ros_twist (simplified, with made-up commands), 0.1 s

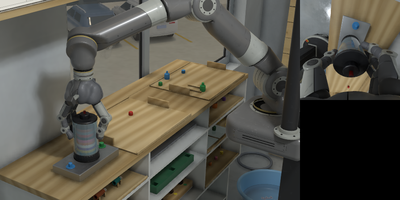R 451 536 120, 0 0 -100, 97 25 0, 72, tips 0 -47 176, 30 39 178, 0 49 178, -30 38 178. Base. Camera -487 1555 812, 52 -76 -39, -82 -57 1

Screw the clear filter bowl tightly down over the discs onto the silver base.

twist: {linear: {x: -0.001, y: 0.000, z: -0.006}, angular: {x: -0.01, y: 0.02, z: -0.10}}
gripper: {position: 0.057}
thumb: {thumb_x: 0.000, thumb_y: 0.000, thumb_z: 0.000}
index: {index_x: 0.000, index_y: 0.000, index_z: 0.000}
middle: {middle_x: 0.000, middle_y: 0.000, middle_z: 0.000}
ring: {ring_x: 0.000, ring_y: 0.000, ring_z: 0.000}
cmd_vel: {linear: {x: 0.000, y: 0.000}, angular: {z: 0.00}}
